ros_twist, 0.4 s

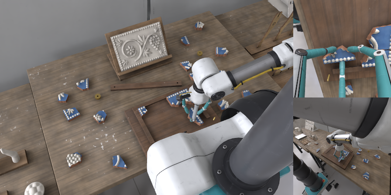R 340 -225 50, 0 0 -100, 83 -56 0, 34, tips 0 -23 198, 19 11 199, -23 14 199. Base. Camera -75 159 997, 50 -21 -84, -38 -93 0

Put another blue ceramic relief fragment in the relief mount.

twist: {linear: {x: 0.002, y: 0.002, z: -0.007}, angular: {x: 0.00, y: 0.00, z: 0.00}}
gripper: {position: 0.037}
thumb: {thumb_x: 0.003, thumb_y: -0.036, thumb_z: 0.008}
index: {index_x: 0.048, index_y: 0.020, index_z: 0.015}
middle: {middle_x: -0.061, middle_y: 0.033, middle_z: 0.021}
cmd_vel: {linear: {x: 0.000, y: 0.000}, angular: {z: 0.000}}
